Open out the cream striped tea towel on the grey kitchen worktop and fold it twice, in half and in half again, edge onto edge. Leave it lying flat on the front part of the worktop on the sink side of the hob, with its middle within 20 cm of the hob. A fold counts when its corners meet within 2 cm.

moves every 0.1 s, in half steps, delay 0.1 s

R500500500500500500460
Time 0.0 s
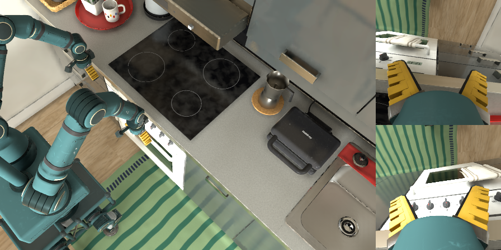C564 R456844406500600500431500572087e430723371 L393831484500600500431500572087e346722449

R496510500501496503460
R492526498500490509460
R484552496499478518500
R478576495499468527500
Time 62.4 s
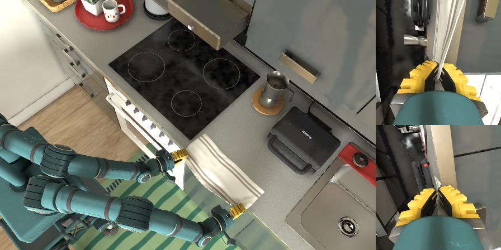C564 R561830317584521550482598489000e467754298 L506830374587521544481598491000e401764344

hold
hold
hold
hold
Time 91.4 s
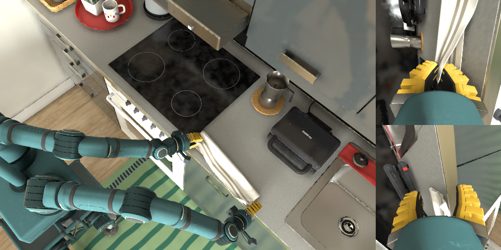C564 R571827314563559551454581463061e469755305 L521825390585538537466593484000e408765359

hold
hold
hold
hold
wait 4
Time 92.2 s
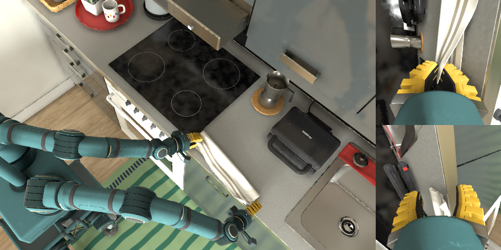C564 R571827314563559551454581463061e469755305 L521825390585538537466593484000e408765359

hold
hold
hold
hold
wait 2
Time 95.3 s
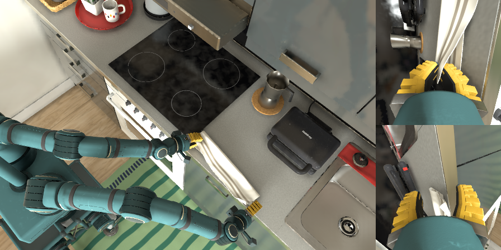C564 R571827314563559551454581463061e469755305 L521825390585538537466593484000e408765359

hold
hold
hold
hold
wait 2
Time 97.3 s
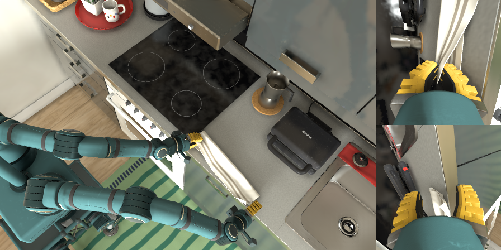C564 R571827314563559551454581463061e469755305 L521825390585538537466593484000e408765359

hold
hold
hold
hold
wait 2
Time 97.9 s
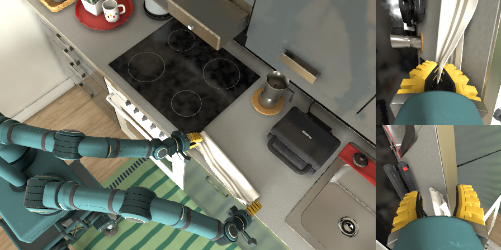C564 R571827314563559551454581463061e469755305 L521825390585538537466593484000e408765359

hold
hold
hold
hold
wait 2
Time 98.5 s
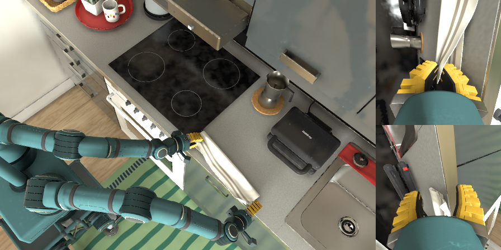C564 R571827314563559551454581463061e469755305 L521825390585538537466593484000e408765359

hold
hold
hold
hold
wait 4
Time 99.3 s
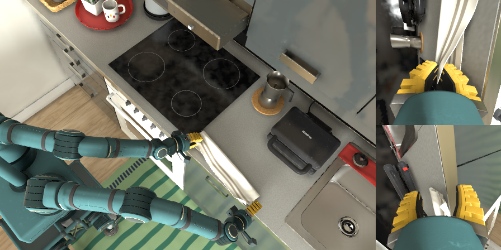C564 R571827314563559551454581463061e469755305 L521825390585538537466593484000e408765359

hold
hold
hold
hold
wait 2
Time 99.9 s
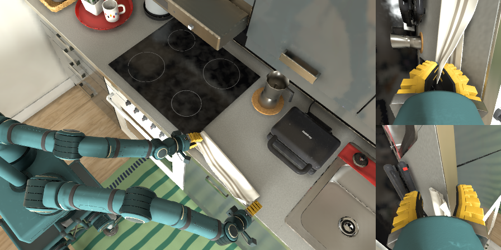C564 R571827314563559551454581463061e469755305 L521825390585538537466593484000e408765359

hold
hold
hold
hold
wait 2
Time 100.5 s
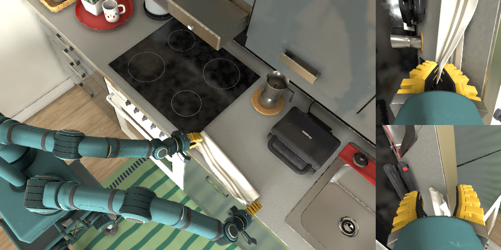C564 R571827314563559551454581463061e469755305 L521825390585538537466593484000e408765359

hold
hold
hold
hold
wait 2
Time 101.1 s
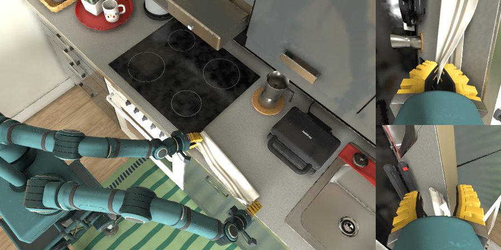C564 R571827314563559551454581463061e469755305 L521825390585538537466593484000e408765359

hold
hold
hold
hold
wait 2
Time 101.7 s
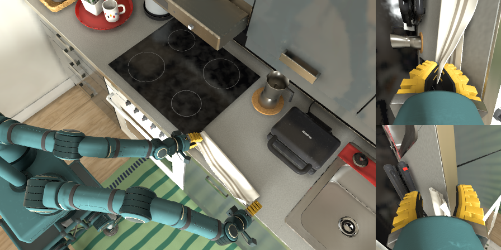C564 R571827314563559551454581463061e469755305 L521825390585538537466593484000e408765359

hold
hold
hold
hold
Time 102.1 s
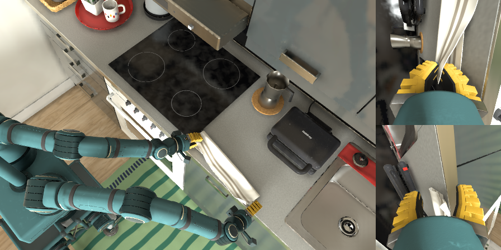C564 R571827314563559551454581463061e469755305 L521825390585538537466593484000e408765359

hold
hold
hold
hold
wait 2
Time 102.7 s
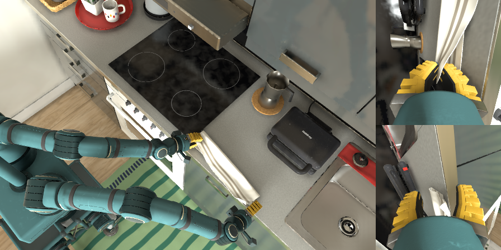C564 R571827314563559551454581463061e469755305 L521825390585538537466593484000e408765359

hold
hold
hold
hold
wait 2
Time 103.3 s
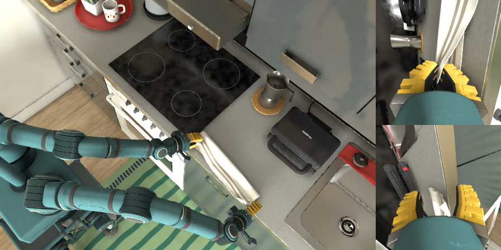C564 R571827314563559551454581463061e469755305 L521825390585538537466593484000e408765359

hold
hold
hold
hold
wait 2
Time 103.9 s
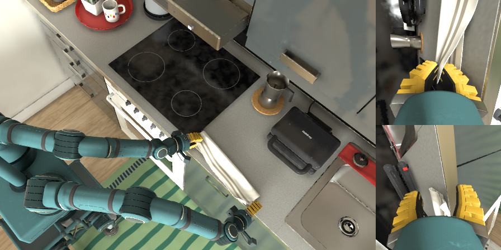C564 R571827314563559551454581463061e469755305 L521825390585538537466593484000e408765359

R499502502
R498506508499500502500
R495512518498500504500
R490520531496500507500
R486526538494500508500
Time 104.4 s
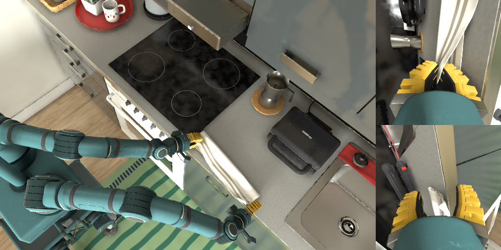C564 R570828316562560550453580462061e470755306 L521825390585538537466593484000e408765359

R485526537
R485526533496500503500
R483524523
R483520516499500502500
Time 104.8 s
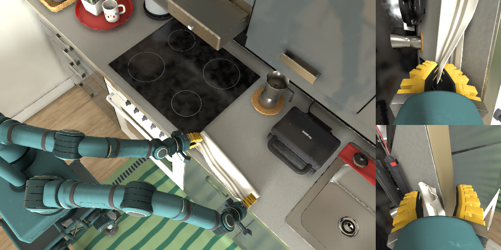C564 R567834323560564548450577460061e470754309 L521825390585538537466593484000e408765359

R482514499
R482510491
R485506485
R488504489
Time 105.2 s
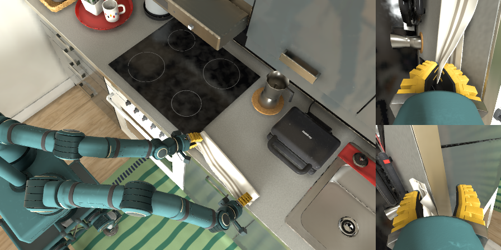C564 R564837324560564548450577460061e469752309 L521825390585538537466593484000e408765359

R494502494
hold
hold
hold
hold
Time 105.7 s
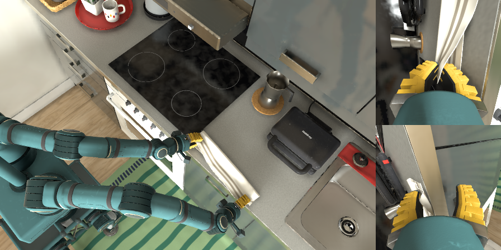C564 R562837322560564548450577460061e469752307 L521825390585538537466593484000e408765359

hold
R498502499
R497504496
R497506496
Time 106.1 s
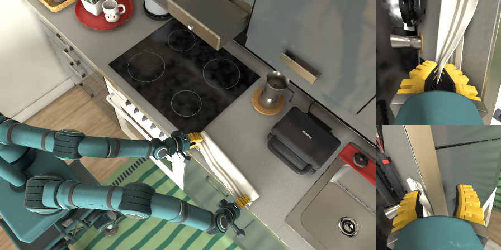C564 R562838322560564548450576460061e469752307 L521825390585538537466593484000e408765359

R496508498
R496510498
R496510495
R496510495
